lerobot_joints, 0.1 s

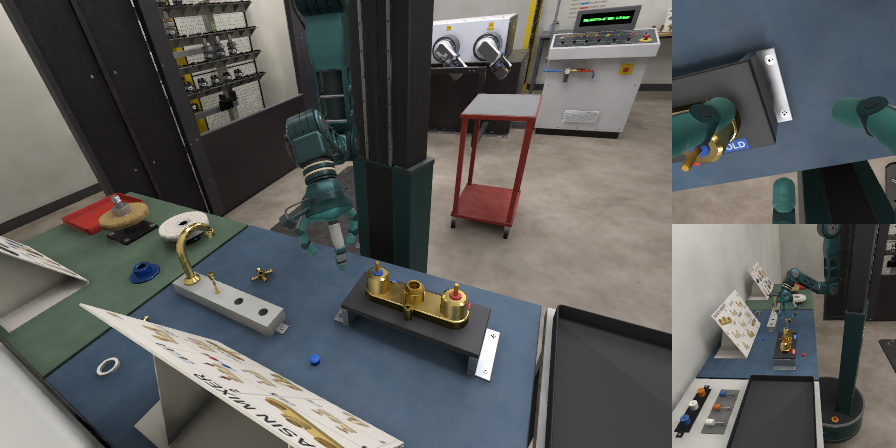R joints -36 -12 135 20 -86 157, 270 187 161, -2 3 -100, -43 -90 -2, 77, tips 0 -47 153, 40 23 153, -40 23 152. Torso joints 845. Base. Camera 587 621 568, -51 -67 -54, -75 65 -10
{"j1.pos": -35.6, "j2.pos": -12.1, "j3.pos": 134.8, "j4.pos": 19.6, "j5.pos": -86.2, "j6.pos": 157.0, "grip.pos": 52, "thumb_x.pos": 0.0, "thumb_y.pos": -47.4, "thumb_z.pos": 152.5, "index_x.pos": 40.4, "index_y.pos": 23.3, "index_z.pos": 152.5, "middle_x.pos": -40.1, "middle_y.pos": 23.2, "middle_z.pos": 152.5, "t1.pos": 845.0, "forward.pos": 0.0, "left.pos": 0.0, "turn_left.pos": 0.0}

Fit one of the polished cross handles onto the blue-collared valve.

{"j1.pos": -23.1, "j2.pos": -14.8, "j3.pos": 134.4, "j4.pos": 23.0, "j5.pos": -85.8, "j6.pos": 149.8, "grip.pos": 52, "thumb_x.pos": 0.0, "thumb_y.pos": -47.6, "thumb_z.pos": 152.6, "index_x.pos": 40.7, "index_y.pos": 23.5, "index_z.pos": 152.5, "middle_x.pos": -40.4, "middle_y.pos": 23.4, "middle_z.pos": 152.5, "t1.pos": 845.0, "forward.pos": -0.2, "left.pos": 0.0, "turn_left.pos": 0.0}
